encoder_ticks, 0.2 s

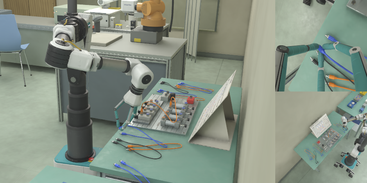R joints 91 77 -106 120 97 -88 50, 362 -398 56, -34 5 -94, 93 -14 -34, 10, tips 0 -12 199, 9 5 199, -11 6 199. Torso joints 347. Base. Camera 688 -1800 787, -16 92 -36, 98 19 3
3084,2929,845,3409,3147,1046,2615,10,0,-12,199,9,5,199,-11,6,199,347,0,0,2048

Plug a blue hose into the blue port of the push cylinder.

3125,2923,888,3441,3151,1012,2691,0,0,-10,198,2,2,197,-4,3,196,347,0,0,2048
